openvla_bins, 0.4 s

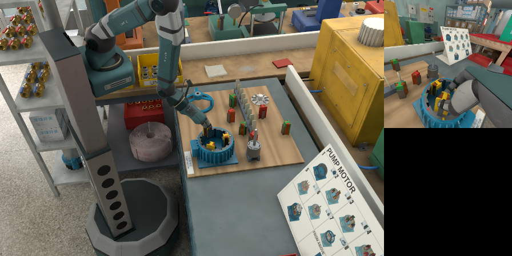R 65 -15 1430, 47 42 78, 53 57 -63, 8, tips 16 30 124, 16 60 125, 6 45 63. Base. Camera 1113, -4 -73 -68

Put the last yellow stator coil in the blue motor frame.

131 148 148 125 123 125 0 126 116 135 126 140 135 128 128 128 128 128 128
